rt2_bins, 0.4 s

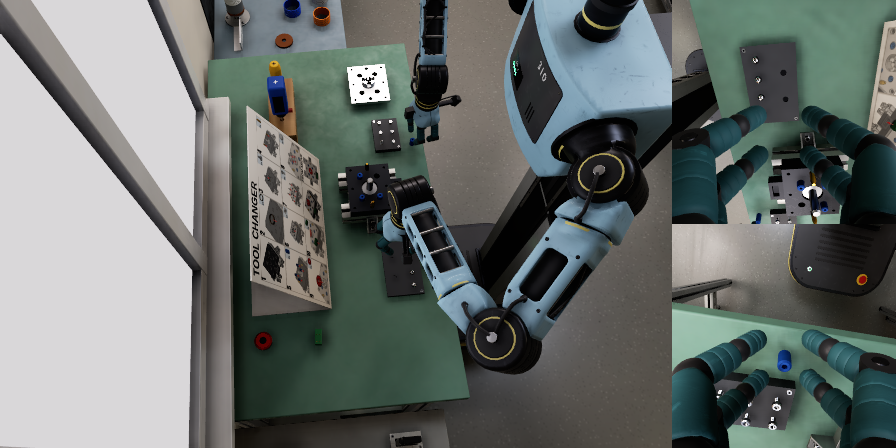R 220 -220 887, 0 0 -100, -19 98 0, 26, tips 19 -21 131, 19 21 131, -19 21 131, -19 -21 131. L 333 144 1017, 0 0 -100, 100 -8 0, 26, tips 19 21 131, 19 -21 131, -19 -21 131, -19 21 131. Base. Camera 482 577 2106, -1 -41 -91, -100 8 -2

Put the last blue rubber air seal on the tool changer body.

0 128 128 120 128 128 128 195 128 128 128 128 128 128 128 128 128 128 128 128 128 128 128 128 128 128 195 128 128 128 128 128 128 128 128 128 128 128 128 128 128 128
